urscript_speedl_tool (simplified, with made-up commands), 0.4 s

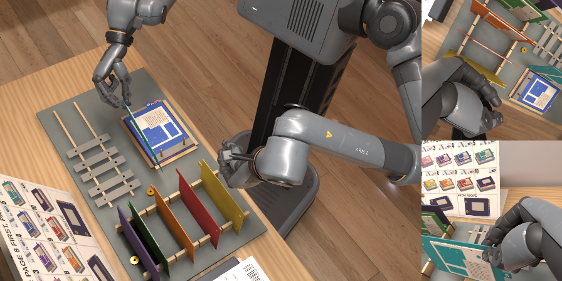R -149 906 711, 45 71 -54, -84 13 -52, 0, tips 16 42 123, 24 54 125, 6 53 124, -14 43 56. L 86 834 537, -30 36 88, 6 -92 39, 5, tips 17 -36 124, 24 -58 124, 6 -58 124, -14 -58 121. Camera 1091, 5 83 56, 100 -6 0

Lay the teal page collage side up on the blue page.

right: speedl(in_tool([-0.041, -0.012, -0.024, 0.44, -0.04, 0.49]), a=5)
right: rq_move(255)
right: set_thumb([0.003, 0.014, -0.010])
right: set_index([0.000, -0.008, -0.005])
right: set_middle([0.000, -0.008, -0.005])
right: set_ring([0.000, 0.000, 0.000])
left: speedl(in_tool([0.000, 0.000, 0.000, 0.00, 0.00, 0.00]), a=5)
left: rq_move(241)
left: set_thumb([0.000, 0.000, 0.000])
left: set_index([0.000, 0.000, 0.000])
left: set_middle([0.000, 0.000, 0.000])
left: set_ring([0.000, 0.000, 0.000])
